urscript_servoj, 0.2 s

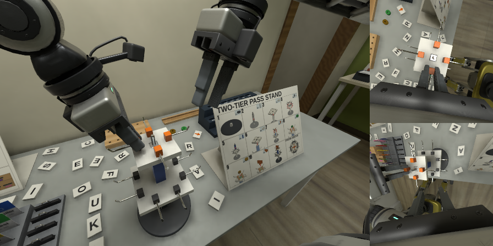R joints 136 59 -104 113 -41 89 43, 321 -173 1137, -10 37 -92, 23 -89 -38, 36. L joints 118 23 -94 108 118 -69 -3, 349 -36 1065, 1 -34 -94, -100 -5 0, 13. Torso joints 374. Base. Head -25 37. Camera 119 -36 1262, 73 -33 -60, -42 -91 0
servoj([2.3819, 1.0331, -1.8188, 1.9782, -0.7169, 1.5612, 0.7511]) # right
rq_move(172) # right
servoj([2.0577, 0.3998, -1.6410, 1.8931, 2.0569, -1.2002, -0.0563]) # left
rq_move(225) # left
set_torso([0.374])
set_base([0.000, 0.000, 0.0000])
set_head([-0.4294, 0.6375])

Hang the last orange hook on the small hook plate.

servoj([2.0468, 0.4012, -1.6492, 1.9043, 2.0410, -1.1867, -0.0509]) # left
rq_move(255) # left
set_base([0.000, 0.000, -0.0001])
